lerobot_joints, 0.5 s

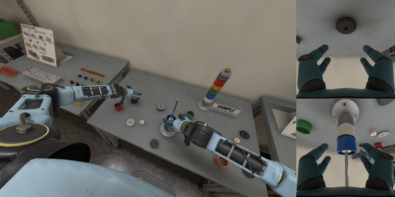R joints 50 35 -85 117 22 -56 -41, 442 26 159, 50 46 -73, -67 75 1, 81, tips 18 -48 131, 19 49 131, -19 48 131, -19 -48 131. L joints 49 62 -82 84 42 -21 -50, 584 352 84, 67 -12 -73, 18 98 0, 80, tips 18 48 131, 19 -48 131, -19 -48 131, -19 47 131. Torso joints 753. Base. Camera 123 33 708, 57 26 -78, 41 -91 0
{"right_j1.pos": 49.7, "right_j2.pos": 35.3, "right_j3.pos": -84.6, "right_j4.pos": 116.5, "right_j5.pos": 22.1, "right_j6.pos": -55.8, "right_j7.pos": -41.3, "right_grip.pos": 72, "right_thumb_x.pos": 18.4, "right_thumb_y.pos": -48.4, "right_thumb_z.pos": 130.9, "right_index_x.pos": 18.6, "right_index_y.pos": 48.7, "right_index_z.pos": 130.9, "right_middle_x.pos": -18.6, "right_middle_y.pos": 47.8, "right_middle_z.pos": 131.3, "right_ring_x.pos": -18.6, "right_ring_y.pos": -47.8, "right_ring_z.pos": 131.3, "left_j1.pos": 49.2, "left_j2.pos": 62.2, "left_j3.pos": -82.0, "left_j4.pos": 84.5, "left_j5.pos": 42.2, "left_j6.pos": -21.0, "left_j7.pos": -49.8, "left_grip.pos": 72, "left_thumb_x.pos": 18.0, "left_thumb_y.pos": 48.1, "left_thumb_z.pos": 130.6, "left_index_x.pos": 18.6, "left_index_y.pos": -48.4, "left_index_z.pos": 131.2, "left_middle_x.pos": -18.6, "left_middle_y.pos": -47.8, "left_middle_z.pos": 131.0, "left_ring_x.pos": -18.6, "left_ring_y.pos": 47.5, "left_ring_z.pos": 131.0, "t1.pos": 753.5, "forward.pos": 0.0, "left.pos": 0.0, "turn_left.pos": 0.0}

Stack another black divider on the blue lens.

{"right_j1.pos": 44.7, "right_j2.pos": 49.0, "right_j3.pos": -83.6, "right_j4.pos": 126.2, "right_j5.pos": 16.3, "right_j6.pos": -55.2, "right_j7.pos": -35.7, "right_grip.pos": 72, "right_thumb_x.pos": 19.1, "right_thumb_y.pos": -48.3, "right_thumb_z.pos": 131.0, "right_index_x.pos": 18.6, "right_index_y.pos": 49.2, "right_index_z.pos": 131.4, "right_middle_x.pos": -18.6, "right_middle_y.pos": 48.2, "right_middle_z.pos": 131.3, "right_ring_x.pos": -18.6, "right_ring_y.pos": -48.2, "right_ring_z.pos": 131.3, "left_j1.pos": 49.2, "left_j2.pos": 62.1, "left_j3.pos": -82.1, "left_j4.pos": 84.3, "left_j5.pos": 42.4, "left_j6.pos": -21.0, "left_j7.pos": -49.9, "left_grip.pos": 72, "left_thumb_x.pos": 18.1, "left_thumb_y.pos": 48.7, "left_thumb_z.pos": 131.3, "left_index_x.pos": 18.6, "left_index_y.pos": -48.3, "left_index_z.pos": 131.5, "left_middle_x.pos": -18.6, "left_middle_y.pos": -47.4, "left_middle_z.pos": 131.2, "left_ring_x.pos": -18.6, "left_ring_y.pos": 47.8, "left_ring_z.pos": 131.0, "t1.pos": 753.4, "forward.pos": -0.1, "left.pos": -0.1, "turn_left.pos": 0.0}
